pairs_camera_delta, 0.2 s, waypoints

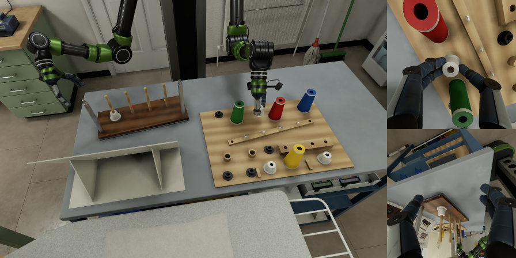R -543 -162 1044, 45 58 68, 12 -79 60, 110, tips 0 -65 146, 12 62 147, -12 63 147. L 278 -89 965, 24 64 73, -33 76 -56, 23, tips 0 20 145, 12 -18 146, -12 -22 146. Base. Camera 813, -4 -60 -80

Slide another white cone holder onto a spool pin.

R: position x=+0 y=+0 z=+0 grip=+1 thumb thumb_x=+0 thumb_y=+0 thumb_z=+0 index index_x=+0 index_y=+0 index_z=+0 middle middle_x=+0 middle_y=+0 middle_z=+0 | L: position x=-3 y=-27 z=-35 rotation rx=+0.2 ry=+0.0 rz=+0.0 grip=-15 thumb thumb_x=+0 thumb_y=-5 thumb_z=-1 index index_x=+0 index_y=+3 index_z=-1 middle middle_x=+0 middle_y=+5 middle_z=-2 | base forward=+0 left=+0 turn_left=+0.0
